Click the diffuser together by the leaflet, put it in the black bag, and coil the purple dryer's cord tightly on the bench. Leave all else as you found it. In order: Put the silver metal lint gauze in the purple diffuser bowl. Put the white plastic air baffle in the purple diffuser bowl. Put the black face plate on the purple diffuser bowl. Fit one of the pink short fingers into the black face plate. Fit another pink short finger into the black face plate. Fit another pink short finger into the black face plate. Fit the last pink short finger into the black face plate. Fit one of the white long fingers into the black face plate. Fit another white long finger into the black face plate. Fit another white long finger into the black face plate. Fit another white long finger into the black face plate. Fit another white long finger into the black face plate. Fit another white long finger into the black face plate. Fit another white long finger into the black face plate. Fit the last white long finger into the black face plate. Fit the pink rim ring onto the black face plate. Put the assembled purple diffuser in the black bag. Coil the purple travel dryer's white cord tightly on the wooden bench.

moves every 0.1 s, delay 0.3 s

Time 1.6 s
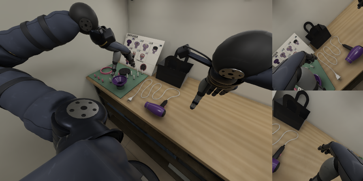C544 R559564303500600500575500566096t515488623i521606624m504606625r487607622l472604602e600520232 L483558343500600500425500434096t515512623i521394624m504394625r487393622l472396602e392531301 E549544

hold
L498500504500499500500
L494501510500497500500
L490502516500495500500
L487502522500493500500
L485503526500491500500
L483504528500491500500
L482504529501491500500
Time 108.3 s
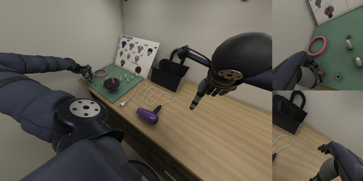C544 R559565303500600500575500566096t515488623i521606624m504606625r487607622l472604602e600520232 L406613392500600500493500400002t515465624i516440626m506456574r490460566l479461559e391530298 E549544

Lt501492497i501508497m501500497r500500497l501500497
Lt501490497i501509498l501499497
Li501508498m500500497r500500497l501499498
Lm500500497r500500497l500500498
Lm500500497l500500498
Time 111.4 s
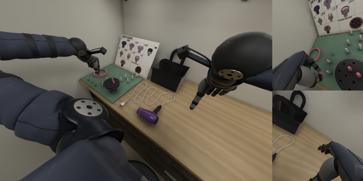C544 R559565303500600500575500566096t515488623i521606624m504606625r487607622l472604602e601520232 L438583374500600500512500401000t515464624i516443626m507455562r490458556l478458551e394515285 E549544

L523500486500497500500e503500510
L520504488500497500500
L515509491
L508514496
L503516499
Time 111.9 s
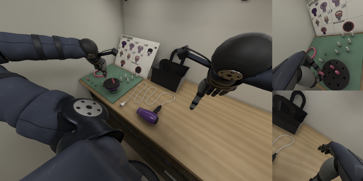C544 R559565303500600500575500566096t515488623i521606624m504606625r487607622l472604602e600520232 L451582366500600500518501402000t515464624i516443626m507455562r490458556l478458551e394517289 E549544

L501513500
L500508500
L500503499
hold
hold
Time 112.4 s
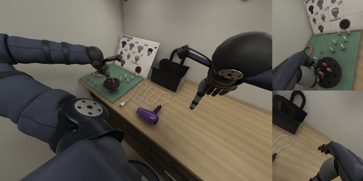C544 R559565303500600500575500566096t515488623i521606624m504606625r487607622l472604602e600520232 L454589364500600500519500402000t515464624i516443626m507455562r490458556l478458551e395518294 E549544

hold
L500501500
L500503500
L500504500
L500503500
L500502500
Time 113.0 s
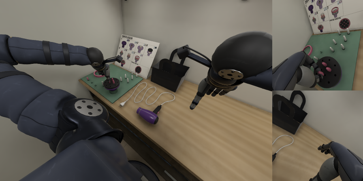C544 R559565303500600500575500566096t515488623i521606624m504606625r487607622l472604602e600520232 L454589364500600500519500402000t515464624i516443626m507455562r490458556l478458551e395518294 E549544

hold
hold
L500500500
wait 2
L500501500t502490497i502510497r499499499
L500502500i502510496
L500503500
L500503500
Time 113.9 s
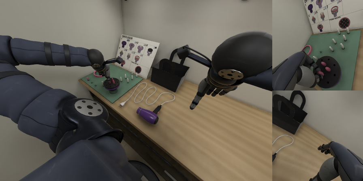C544 R559565303500600500575500566096t515488623i521606624m504606625r487607622l472604602e600520232 L454591364500600500519500402000t515464624i516443626m507455562r490458556l478458551e395518295 E549544

L500503500
L500504500
hold
L500503500
hold
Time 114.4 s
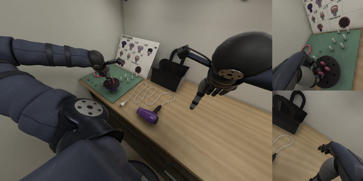C544 R559565303500600500575500566096t515488623i521606624m504606625r487607622l472604602e600520232 L454592364500600500519500402000t515464624i517444625m507455562r490457556l478458550e395519296 E549544

hold
L500503500
L500502500
L500501500
L500501500
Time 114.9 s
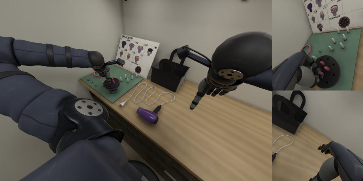C544 R559565303500600500575500566096t515488623i521606624m504606625r487607622l472604602e600520232 L454593364500600500519500402000t515464624i517444625m507455562r490457556l478458550e395519296 E549544

L500500500
L499500499
L499501499
hold
L500502500
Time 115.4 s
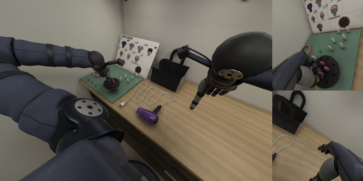C544 R559565303500600500575500566096t515488623i521606624m504606625r487607622l472604602e600520232 L454593364500600500519500402000t515464624i517444625m507455562r490457556l478458550e395519296 E549544

L500503500
L500503500
hold
L500504500t503490497i501508498
hold
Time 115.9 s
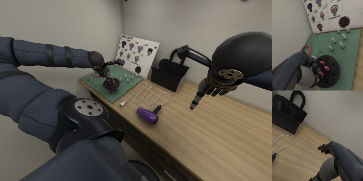C544 R559565303500600500575500566096t515488623i521606624m504606625r487607622l472604602e600520232 L454593364500600500519500402000t515464624i517444625m507455562r490457556l478458550e395519296 E549544

L501504500
L501505500
Li501510496
hold
hold
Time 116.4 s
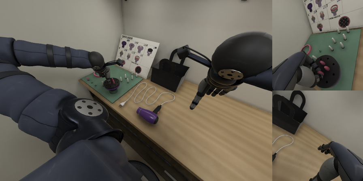C544 R559565303500600500575500566096t515488623i521606624m504606625r487607622l472604602e600520232 L454593364500600500519500402000t515463624i516443626m507455562r490457556l478458550e395519296 E549544

hold
L500503500
hold
L500504500
hold
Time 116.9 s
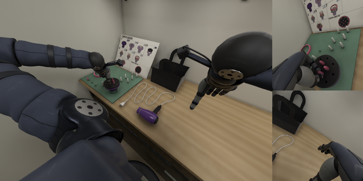C544 R559565303500600500575500566096t515488623i521606624m504606625r487607622l472604602e600520232 L454594364500600500519500402000t516463624i516443625m507455562r490457556l478458550e395519296 E549544

L500504500
L500504500
L500505500
hold
hold
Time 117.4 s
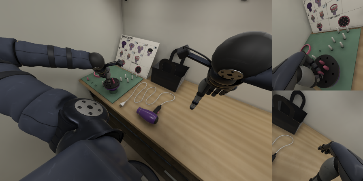C544 R559565303500600500575500566096t515488623i521606624m504606625r487607622l472604602e600520232 L454594364500600500519500402000t516463624i516443625m507455562r490457556l478458550e395519297 E549544

L500504501t500490497i501509497
L500501501500500500500
hold
hold
hold
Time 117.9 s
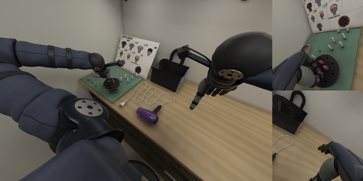C544 R559565303500600500575500566096t515488623i521606624m504606625r487607622l472604602e600520232 L454594364500600500519500402000t516464624i516443625m507455562r490457556l478458550e395519297 E549544

hold
L500501501
L500500501
L500499501
L499498500
L499498500
L500498500
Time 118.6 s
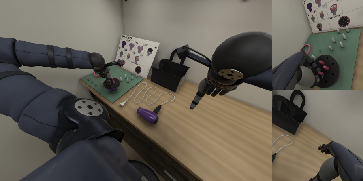C544 R559565303500600500575500566096t515488623i521606624m504606625r487607622l472604602e600520232 L454594364500600500519500402000t515464624i516443625m507455562r490457556l478458550e395519296 E549544

hold
hold
hold
hold
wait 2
L500500499t501494498i501505498
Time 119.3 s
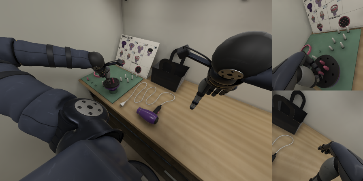C544 R559565303500600500575500566096t515488623i521606624m504606625r487607622l472604602e600520232 L454593364500600500519500402000t515463624i516443625m507455562r490457556l478458550e395519296 E549544

L500501499t500499500i500501500
Lt500501500i500499500
Lt500503500i500498500
L501496500t500503500i499497500
L501492500t500504500i499496500
L500487500m500500501r500500501l500500501
L500484500m500501505r500501504l500502504
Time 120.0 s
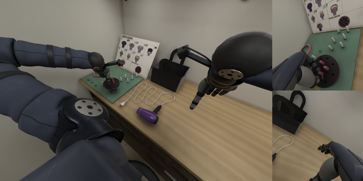C544 R559565303500600500575500566096t515488623i521606624m504606625r487607622l472604602e600520232 L454594364500600500519500402003t515466624i516441625m507455562r490457556l478458550e395519296 E549544

L500490500i500499500m500501508r501503505l501503504
L500497500m500501505r500502506l500501503
Lr500500504l501502503
Lm500500502r500500504l501502503
L500499500r500500502l501501503
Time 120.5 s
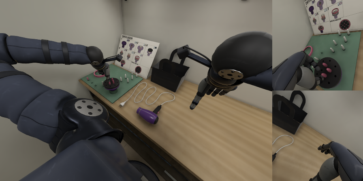C544 R559565303500600500575500566096t515488623i521606624m504606625r487607622l472604602e600520232 L454588364500600500519500402008t515469624i515437625m507456568r490459560l478460554e395517294 E549544

L497495502500501500500r500500502
L493491505500502500500m499500502r500500502
L486493509500503500500l500500501
L481497512500504500500m500500502l500500501
L477500514500504500500m500500502
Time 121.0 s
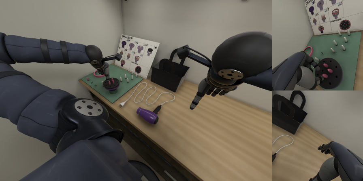C544 R559565303500600500575500566096t515488623i521606624m504606625r487607622l472604602e600520232 L453587365500600500518500402008t515469624i515437625m507456571r490460565l479461558e395517293 E549544

L475501515500505500500m500500502
L473503516500505500500
L472504517500505500500
L472504517500505500500
L473505517501505500500
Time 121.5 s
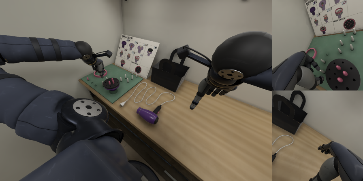C544 R559565303500600500575500566096t515488623i521606624m504606625r487607622l472604602e600520232 L442586372500600500510500400008t515469624i515437625m506457574r490460566l479461559e393517288 E549544

L474505517501505500500
L474505517500505500500
L473505517500505501500
L473504517500505501500
L473504518500504500500
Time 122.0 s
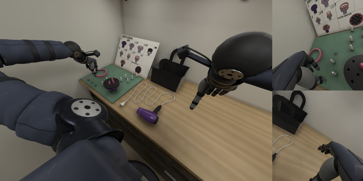C544 R559565303500600500575500566096t515488623i521606624m504606625r487607622l472604602e600520232 L427588381501600500500500400008t515469624i515437625m506457574r490460566l479461559e392520286 E549544

L472503518501504500500
L472503518501505500500
L473503517500505500500
L475504516500505501500
L476505515500505501500
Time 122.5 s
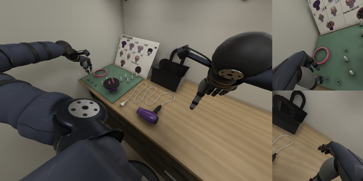C544 R559565303500600500575500566096t515488623i521606624m504606625r487607622l472604602e600520232 L412591391500600500491500400008t515469624i515437625m506457574r490460566l479461559e390527290 E549544

L479510513500505500500
L482516511500505500500
L487523508501505501500
L492527505501504501500
L497527502500503500500
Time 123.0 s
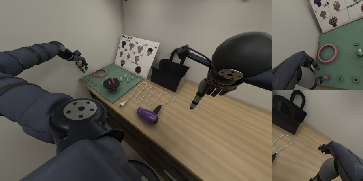C544 R559565303500600500575500566096t515488623i521606624m504606625r487607622l472604602e600520232 L399595399501600499482500402008t515469624i515437625m506457574r490460566l479461559e389537296 E549544

L498524501
L499518500
L500512499
hold
hold
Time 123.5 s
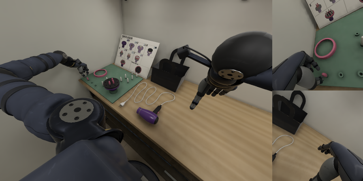C544 R559565303500600500575500566096t515488623i521606624m504606625r487607622l472604602e600520232 L396608401500600500476500403008t515469624i515437625m506457574r490460566l479461559e389545300 E549544

L500500500
hold
hold
L500501499
L500503499
L500505499
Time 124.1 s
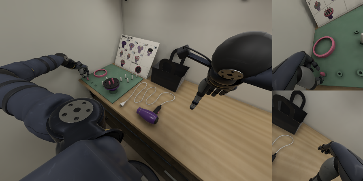C544 R559565303500600500575500566096t515488623i521606624m504606625r487607622l472604602e600520232 L396611401500600500476500403008t515469624i515437625m506457574r490460566l479461559e389546301 E549544

L500505499
L500504499
hold
hold
L501500500
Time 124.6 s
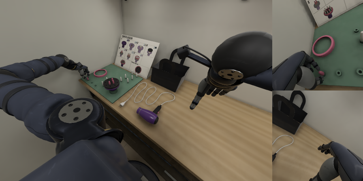C544 R559565303500600500575500566096t515488623i521606624m504606625r487607622l472604602e600520232 L395613401500600500476500403008t515469624i515437625m506457574r490460566l479461559e389546301 E549544

hold
hold
Lt500495500i500504500
Li500505500
Lt500495500i500505500
Lt500495500i501506500
